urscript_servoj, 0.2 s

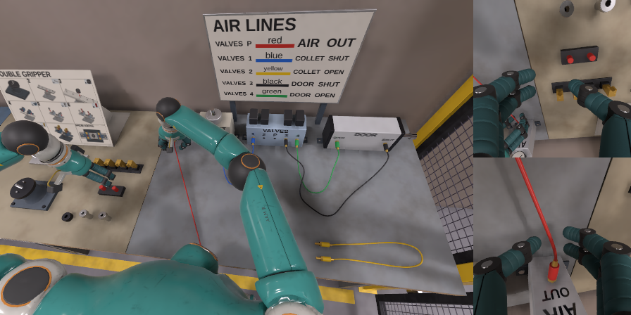R joints 103 6 -60 47 -102 80 140, 553 181 46, 9 26 -96, -19 95 24, 26, tips 0 -22 145, 12 21 147, -12 22 147. L joints 85 105 -49 132 -70 88 132, 348 321 164, 10 -1 -99, 16 99 1, 40, tips 0 29 145, 12 -28 147, -12 -28 146. Torso joints 449. Base. Camera 106 -171 732, 51 14 -85, 13 -99 -8
servoj([1.8027, 0.0961, -1.0503, 0.8123, -1.7768, 1.3915, 2.4380]) # right
rq_move(202) # right
set_thumb([0.000, -0.022, 0.145]) # right
set_index([0.012, 0.021, 0.147]) # right
set_middle([-0.012, 0.022, 0.147]) # right
servoj([1.4889, 1.8401, -0.8605, 2.3036, -1.2242, 1.5439, 2.3100]) # left
rq_move(175) # left
set_thumb([0.000, 0.029, 0.145]) # left
set_index([0.012, -0.028, 0.147]) # left
set_middle([-0.012, -0.028, 0.146]) # left
set_torso([0.449])
set_base([0.000, 0.000, 0.0000])

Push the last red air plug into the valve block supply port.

servoj([1.8073, 0.0842, -1.0619, 0.8069, -1.7543, 1.4403, 2.3532]) # right
rq_move(201) # right
set_thumb([0.000, -0.023, 0.145]) # right
set_index([0.012, 0.021, 0.146]) # right
set_base([0.000, 0.000, -0.0001])
